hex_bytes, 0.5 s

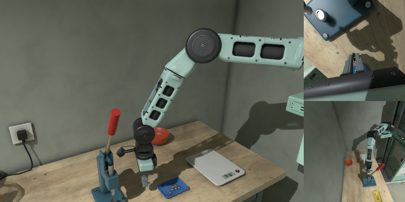R -32 603 704, 0 100 0, -20 0 98, 9. Camera 663, 0 36 93, 100 1 0

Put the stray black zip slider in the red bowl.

6ADBFE6237698AF977FFF
